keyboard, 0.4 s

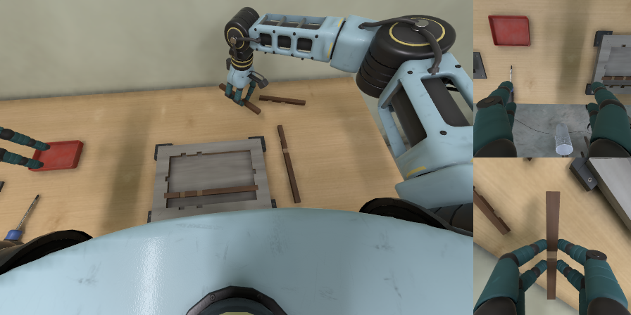R 14 471 436, -1 100 1, -65 1 -76, 10, tips 19 -13 130, 19 13 130, -19 12 131, -19 -14 130. L -438 297 132, 0 100 0, 100 0 10, 112, tips 19 66 131, 19 -66 131, -19 -66 131, -19 66 131. Base. Head -6 66. Camera 555, 0 91 41, 100 0 0

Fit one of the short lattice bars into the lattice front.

R> a30 r14 s35 q17 l1 x10
